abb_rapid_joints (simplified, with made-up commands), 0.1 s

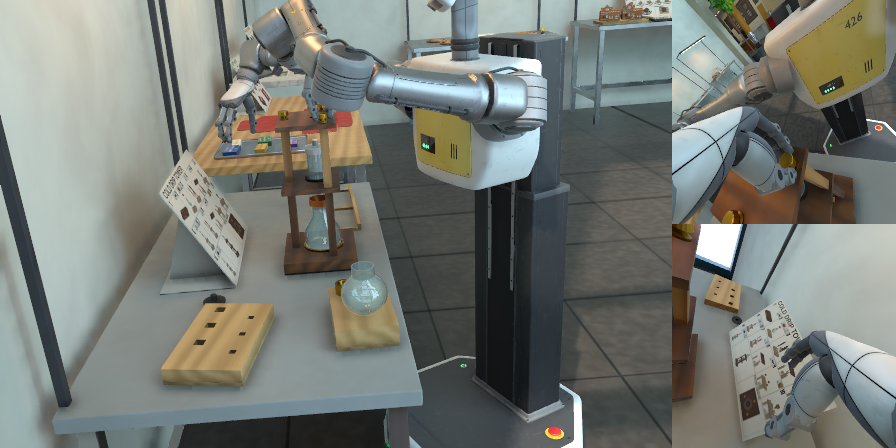R joints -34 87 49 124 99 -66 2, 441 -521 315, 0 0 -100, 92 39 0, 89, tips 10 -1 133, 26 104 135, 7 104 135, -11 44 71. L joints 104 16 -53 97 137 -86 -57, 344 -182 406, 0 -1 -100, 97 24 0, 18, tips 16 -32 134, 26 -67 135, 7 -66 135, -11 -46 60. Torso joints 654. Base. Camera 1035 1279 727, -41 -84 -35, -89 46 -7
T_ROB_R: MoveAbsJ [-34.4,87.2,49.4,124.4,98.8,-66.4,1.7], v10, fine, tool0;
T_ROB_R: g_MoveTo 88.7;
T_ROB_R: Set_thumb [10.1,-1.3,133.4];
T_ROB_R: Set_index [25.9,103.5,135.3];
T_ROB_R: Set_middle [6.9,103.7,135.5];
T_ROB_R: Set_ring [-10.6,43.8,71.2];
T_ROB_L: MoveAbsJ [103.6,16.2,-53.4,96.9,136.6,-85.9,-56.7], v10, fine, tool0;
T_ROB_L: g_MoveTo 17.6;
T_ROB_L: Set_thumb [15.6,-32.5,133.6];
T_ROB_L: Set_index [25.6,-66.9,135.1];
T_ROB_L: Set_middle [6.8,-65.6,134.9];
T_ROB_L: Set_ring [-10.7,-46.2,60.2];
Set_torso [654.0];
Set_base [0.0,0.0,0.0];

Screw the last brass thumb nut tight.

T_ROB_R: MoveAbsJ [-34.3,87.3,49.5,124.5,98.8,-66.4,1.8], v10, fine, tool0;
T_ROB_R: g_MoveTo 88.9;
T_ROB_R: Set_thumb [10.4,-1.3,133.4];
T_ROB_R: Set_index [26.3,103.6,135.3];
T_ROB_R: Set_middle [6.8,104.1,135.4];
T_ROB_R: Set_ring [-10.7,43.8,71.3];
T_ROB_L: MoveAbsJ [104.2,11.1,-51.9,90.8,138.8,-96.8,-68.6], v300, fine, tool0;
T_ROB_L: g_MoveTo 2.9;
T_ROB_L: Set_thumb [16.6,-45.4,129.8];
T_ROB_L: Set_index [24.4,-60.4,133.3];
T_ROB_L: Set_middle [6.6,-59.7,132.0];
T_ROB_L: Set_ring [-10.7,-45.5,60.3];
Set_base [0.0,-0.1,0.0];
